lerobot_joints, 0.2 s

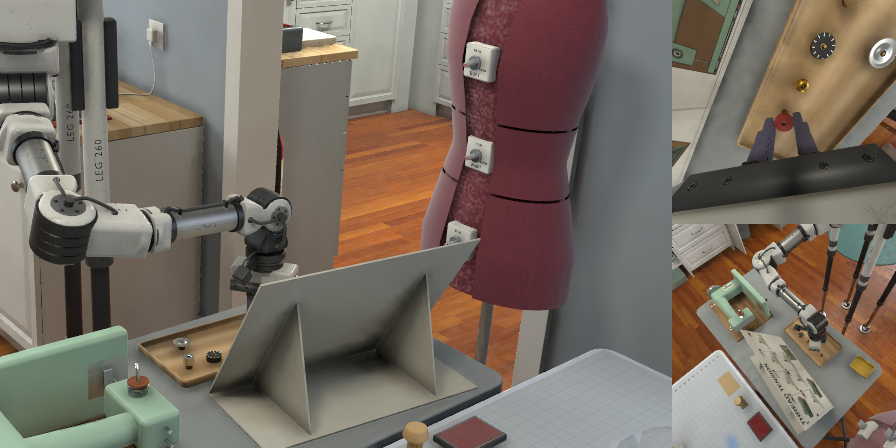R joints 5 73 -99 109 71 -87 -39, 519 361 44, 0 0 -100, -57 -82 0, 25. Torso joints 666. Base. Camera 2052 -250 901, -84 41 -37, 41 91 7
{"j1.pos": 4.8, "j2.pos": 73.2, "j3.pos": -99.0, "j4.pos": 108.8, "j5.pos": 71.2, "j6.pos": -87.3, "j7.pos": -39.2, "grip.pos": 23, "t1.pos": 665.7, "forward.pos": 0.0, "left.pos": 0.0, "turn_left.pos": 0.0}

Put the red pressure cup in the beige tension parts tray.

{"j1.pos": 4.8, "j2.pos": 72.9, "j3.pos": -99.2, "j4.pos": 108.8, "j5.pos": 70.9, "j6.pos": -87.1, "j7.pos": -39.1, "grip.pos": 21, "t1.pos": 665.7, "forward.pos": 0.0, "left.pos": 0.0, "turn_left.pos": 0.0}
